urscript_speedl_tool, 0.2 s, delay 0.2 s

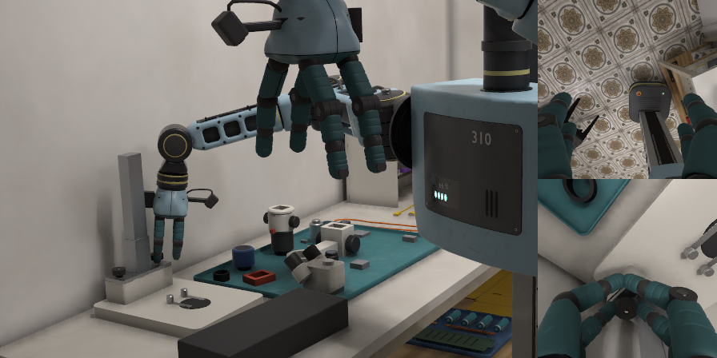R -223 484 1644, -14 99 -2, 12 0 -99, 0, tips 18 -9 128, 19 2 126, -19 16 131, -19 -18 131. L 35 137 771, 0 100 0, -47 0 88, 112, tips 19 66 131, 19 -66 131, -19 -66 131, -19 66 131. Base. Camera 567, -1 20 98, 100 5 0

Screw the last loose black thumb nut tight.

speedl(in_tool([-0.006, -0.010, 0.002, -0.06, 0.00, -0.39]), a=5) # right
rq_move(209) # right
set_thumb([0.000, -0.069, 0.019]) # right
set_index([0.000, 0.101, 0.033]) # right
set_middle([0.000, 0.103, 0.033]) # right
set_ring([0.000, -0.098, 0.033]) # right
speedl(in_tool([0.000, 0.000, 0.000, 0.00, 0.00, 0.00]), a=5) # left
rq_move(0) # left
set_thumb([0.000, 0.000, 0.000]) # left
set_index([0.000, 0.000, 0.000]) # left
set_middle([0.000, 0.000, 0.000]) # left
set_ring([0.000, 0.000, 0.000]) # left
set_base([0.000, 0.000, 0.00])
